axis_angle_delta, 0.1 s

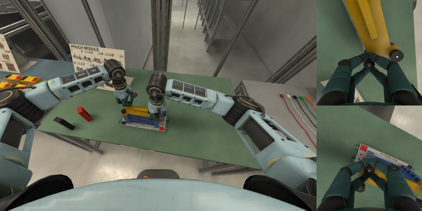R 403 7 138, 0 0 -100, -25 97 0, 0, tips 19 -6 131, 19 6 131, -19 6 131, -19 -6 130. L 492 179 137, 1 0 -100, -86 51 0, 0, tips 19 5 130, 19 -6 131, -19 -4 131, -19 7 132. Base. Head 0 54. Camera 129 1 623, 58 0 -82, 0 -100 0

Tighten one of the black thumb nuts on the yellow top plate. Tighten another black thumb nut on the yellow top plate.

right position: -0.1 0.0 0.0; rotation: -0.01 0.01 -1.00 6.1; gripper: 0.6; thumb: 0.0 -0.8 0.0; index: 0.0 0.8 0.0; middle: 0.0 0.8 0.0; ring: 0.0 -0.8 0.0
left position: -0.1 0.0 -0.1; rotation: 0.00 0.01 -1.00 5.6; gripper: 0.6; thumb: 0.0 0.9 0.0; index: 0.0 -0.7 0.0; middle: 0.0 -0.9 0.0; ring: 0.0 0.6 -0.1
base: 0.0 0.0 0.0
